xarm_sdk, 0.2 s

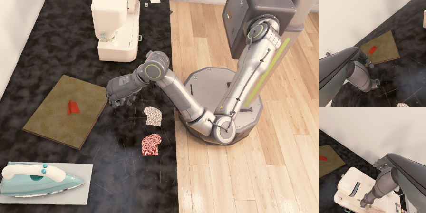R 695 141 438, 0 0 -100, 100 0 0, 114, tips 18 -13 147, 25 124 148, 5 125 149, -15 125 145, -33 123 122. L 652 509 89, 2 1 -100, -100 -4 -2, 27, tips 18 -24 148, 18 -87 149, 8 -52 88, -12 -48 79, -25 -46 71. Camera 575 1075 874, -8 -57 -82, -100 0 9
right.set_servo_cartesian([695.2, 140.5, 437.9, -179.8, 0.1, 90.0])
right.set_gripper_position(850)
right.move_thumb(17.7, -12.6, 147.0)
right.move_index(25.1, 124.1, 148.4)
right.move_middle(4.7, 124.6, 149.1)
right.move_ring(-14.9, 125.1, 144.7)
right.move_little(-33.4, 123.0, 122.4)
left.set_servo_cartesian([651.5, 509.2, 88.7, -178.6, 0.8, -87.8])
left.set_gripper_position(204)
left.move_thumb(17.7, -24.1, 147.9)
left.move_index(18.0, -87.1, 149.5)
left.move_middle(7.7, -51.5, 88.2)
left.move_ring(-11.6, -47.9, 78.6)
left.move_little(-25.1, -46.2, 70.9)

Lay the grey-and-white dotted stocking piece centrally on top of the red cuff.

right.set_servo_cartesian([695.4, 140.3, 437.9, -179.9, 0.0, 90.0])
left.set_servo_cartesian([581.9, 507.9, 86.2, -179.4, 0.1, -94.3])
left.set_gripper_position(205)
left.move_thumb(17.7, -23.6, 147.8)
left.move_index(17.8, -87.5, 148.8)
left.move_middle(6.9, -51.6, 88.5)
left.move_ring(-11.6, -47.9, 79.0)
left.move_little(-24.7, -46.1, 70.9)
